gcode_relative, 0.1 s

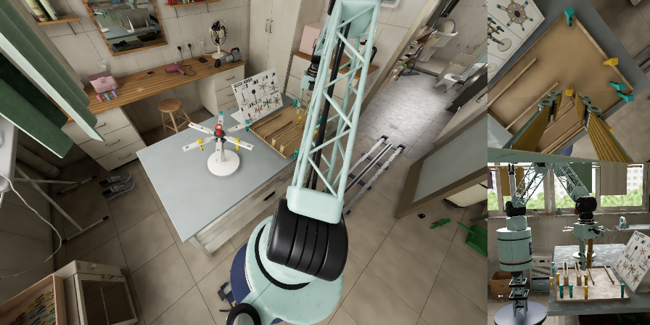R 550 -767 974, -1 3 -100, -76 -65 -1, 36. Base. Camera 38 163 1643, 48 -38 -79, -62 -78 0

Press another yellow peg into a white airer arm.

G91 G1 X-0.4 Y-0.7 Z-4.2
